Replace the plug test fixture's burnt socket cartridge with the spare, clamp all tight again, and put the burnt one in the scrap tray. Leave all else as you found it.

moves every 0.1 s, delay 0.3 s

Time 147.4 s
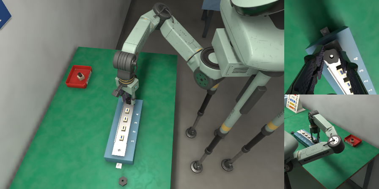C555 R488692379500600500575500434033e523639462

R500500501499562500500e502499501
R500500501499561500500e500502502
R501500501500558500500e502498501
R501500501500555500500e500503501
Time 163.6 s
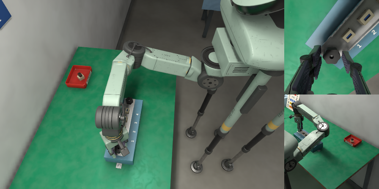C555 R480691320500600500578500563044e493649408

R500499500500441500500e500499499
R500500499500440500500e499503499
R500500500500440500500e501497500
R500500500500444501460e501498500
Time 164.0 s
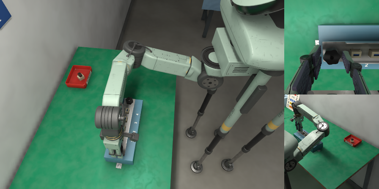C555 R480691320500600500503500600044e493648408

R500500500500464501460e500501500
R500500500500484500460
R500501500500495500462
hold
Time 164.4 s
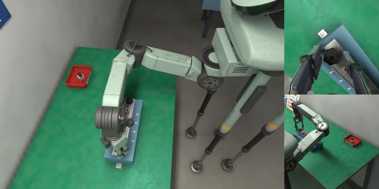C555 R480691320500600500427500569043e494648408

hold
hold
hold
R500501500500524499500
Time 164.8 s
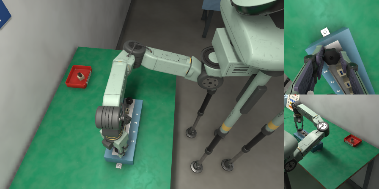C555 R480691320499600500418500557033e493649408

R500501500500549499500
R500501500500561500500
R500501500500560500500
R501501500500560500500
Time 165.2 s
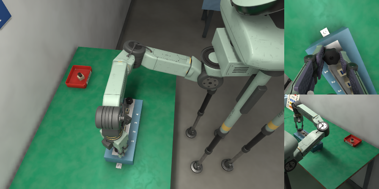C555 R480691320499600500419500559033e494648408

R501501499500559500500
R501501499499560500500
R501501499499561500500e503492501
R500501499499561500500e501498500
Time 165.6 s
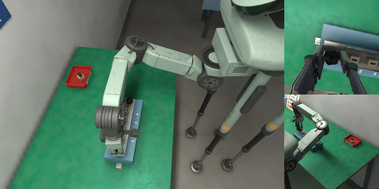C555 R480691321500600500492500600033e495643409

R500501499499561500500e500499500
R500501498499560500500e499503500
R500501498499561500500e500498500
R499501498499560500500e499502500
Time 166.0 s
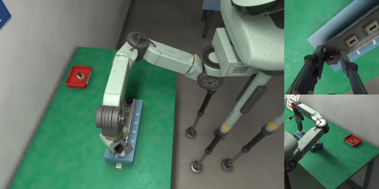C555 R480691321500600500578500563033e497639409

R499501498499561500500e500501500
R499501498499562500500e501498500
R499501498500561501500e499501500
R499500498500561501500e500499500
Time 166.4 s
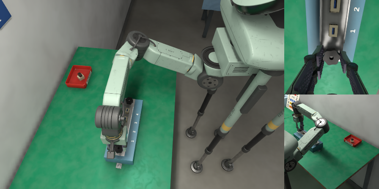C555 R480691321500600500598500482033e497639409

R498500499499561500500e499504500
R498500499499560500500e500501500
R499500499500560501500e499503500
R499500499500561501500e499501500
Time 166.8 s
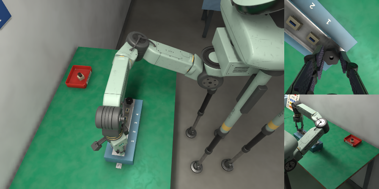C555 R480691321500600500548500412033e497639409

R499500500500561500500e501496500
R499500500500560500500e500500500
R499500500500557500500e500501500
R499500501500537500500
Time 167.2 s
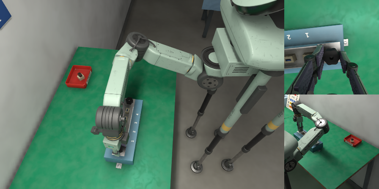C555 R480691320500600500476500403033e497640409

R499500501500515500500
hold
hold
R499500501500499500515
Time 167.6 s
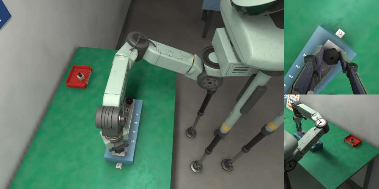C555 R480691320500600500411500454033e497639409

R499500501500493500511
R500500500500473500500
R500499499500453501500
R500499499500443501500
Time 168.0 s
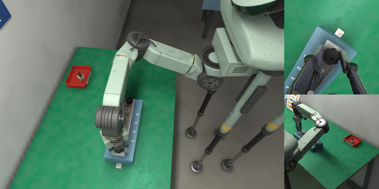C555 R480691320500600500410500456035e497639409

R500500500500441500500
R500501499500439500500
R500501500500440500500e495516497
R500500500500441500500e495515497
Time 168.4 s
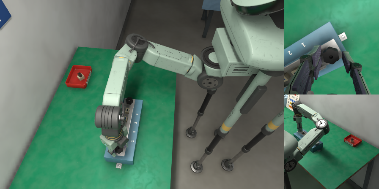C555 R480691320500600500447499415044e496642409

R500500500500440500500e497509498
R500500500500441501500e501497500
R501500500500440501500e501499500
R500500500500439500500e499503499
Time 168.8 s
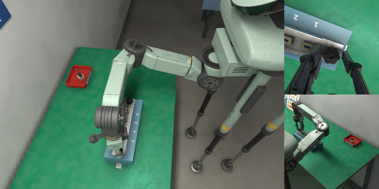C555 R480691320500600500531499405044e494649408

R500500500500440500500e500497500
R500501500500440500500e500497500
R500500500500441500500e499505499
R499500500500441500500e500501500
